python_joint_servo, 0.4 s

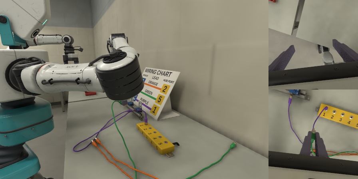R joints 100 81 -77 128 -77 97 68, 356 -314 160, 15 10 -98, -31 -94 -14, 12. L joints -41 133 57 102 122 -90 45, 428 258 218, 0 0 -100, 0 -100 0, 128. Torso joints 331. Base. Camera -101 -761 363, 75 62 -23, 63 -77 -2
right.servo_j([1.749, 1.412, -1.345, 2.229, -1.343, 1.691, 1.179])
right.gripper.move(0.012)
left.servo_j([-0.710, 2.315, 0.989, 1.782, 2.121, -1.569, 0.787])
left.gripper.move(0.128)
torso.move(0.331)
base.move(0.000, 0.000, 0.000)

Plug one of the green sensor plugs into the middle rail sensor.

right.servo_j([1.787, 1.073, -1.411, 2.133, -1.444, 1.642, 1.468])
right.gripper.move(0.000)
left.servo_j([-0.709, 2.315, 0.990, 1.778, 2.124, -1.571, 0.785])
torso.move(0.329)
